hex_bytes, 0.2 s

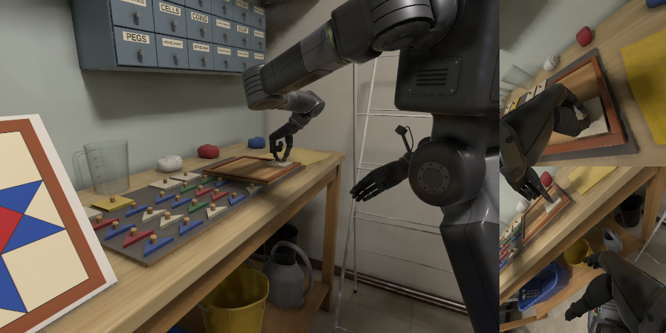R 355 314 863, -71 45 -54, -36 42 83, 96, tips 15 -12 123, 21 106 124, 4 106 125, -13 107 122, -28 104 102. L 110 256 1060, 0 100 0, 95 0 -31, 2, tips 15 -35 124, 16 -59 125, 6 -44 69, -10 -41 61, -21 -40 55. Base. Camera 305, 0 26 97, 100 1 0

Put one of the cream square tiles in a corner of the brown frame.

80080080080080080000080080080080080080080080080080080080080080080081882B817800800800FFF800800800800800800800800800800800800800800800800800800
